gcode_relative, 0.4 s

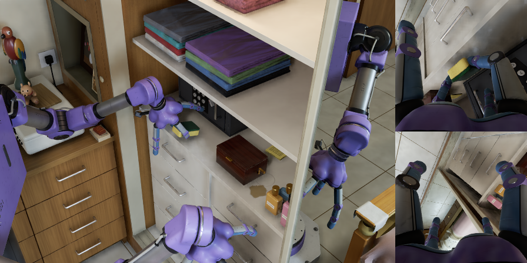R 678 -155 117, 28 35 -89, 88 27 38, 195, tips 0 -110 179, 109 0 179, 0 109 179, -109 0 179. L 605 496 44, 40 24 -88, -52 85 0, 49, tips 0 34 177, 129 0 171, 0 -35 177, -120 0 175. Camera 550 -926 1166, 7 78 -62, 100 -9 0

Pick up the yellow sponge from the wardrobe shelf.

T2 G91 G1 X-4.9 Y-6.9 Z28.6 A0.0 B0.0 C0.0 S34.4
T2 M100 (ring) 4.0 0.0 1.2
